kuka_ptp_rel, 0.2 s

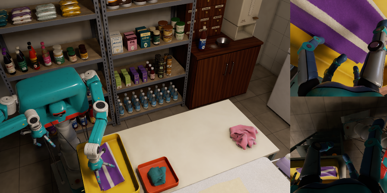R joints 88 57 -65 135 102 -91 -25, 303 -157 154, 0 0 -100, -53 85 0, 36, tips 0 -25 123, 92 0 112, 0 24 123, -96 0 109. L joints 88 10 -67 32 -99 88 114, 602 66 48, -1 0 -100, 23 97 0, 69, tips 0 97 108, 52 0 123, 0 14 99, -73 0 123. Torso joints 396. Base. Camera 1453 -70 1307, -67 37 -64, 50 87 -2

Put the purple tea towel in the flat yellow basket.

R: GRIP(36.5)
L: PTP_REL {A1 -0.23, A2 -0.89, A3 -0.18, A4 -1.72, A5 -0.12, A6 -0.70, A7 -0.90}
L: GRIP(69.6)
